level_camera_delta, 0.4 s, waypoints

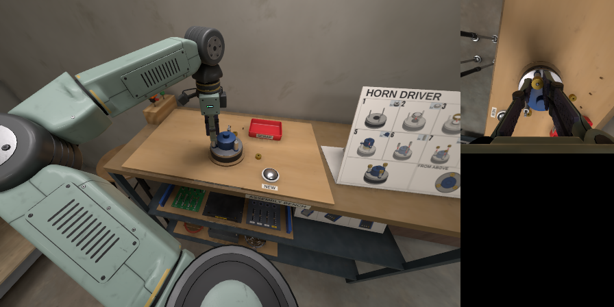R -59 317 416, 0 100 0, -12 0 99, 20. Base. Camera 436, 0 70 71, 100 0 0

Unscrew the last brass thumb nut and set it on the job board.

R499500500500482500515 B500501500
